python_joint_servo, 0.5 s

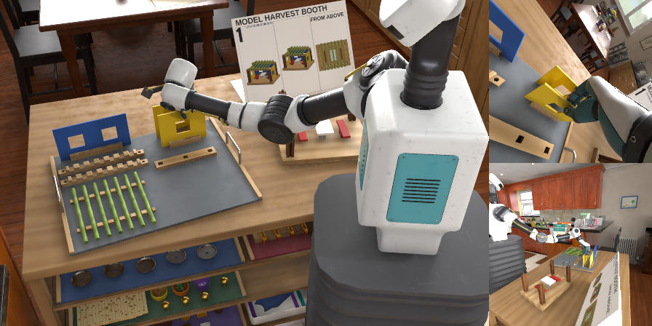R joints 42 26 51 -14 -76 45, 538 -570 119, -16 -8 -98, 47 -88 -1, 0, tips 15 40 125, 21 54 125, 5 54 125, -13 54 122, -28 50 109. Torso joints 455. Base. Camera 196 796 1076, 9 -76 -64, -99 -10 -2
arm.servo_j([0.730, 0.446, 0.885, -0.249, -1.323, 0.789])
arm.gripper.move(0.000)
arm.move_thumb(0.015, 0.040, 0.125)
arm.move_index(0.021, 0.054, 0.125)
arm.move_middle(0.005, 0.054, 0.125)
arm.move_ring(-0.013, 0.054, 0.122)
arm.move_little(-0.028, 0.050, 0.109)
torso.move(0.455)
base.move(0.000, 0.000, 0.000)

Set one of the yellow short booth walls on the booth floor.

arm.servo_j([0.700, 0.468, 1.020, -0.205, -1.397, 0.723])
arm.move_thumb(0.017, 0.060, 0.117)
arm.move_index(0.020, 0.045, 0.122)
arm.move_middle(0.005, 0.047, 0.122)
arm.move_ring(-0.012, 0.050, 0.120)
arm.move_little(-0.027, 0.050, 0.110)
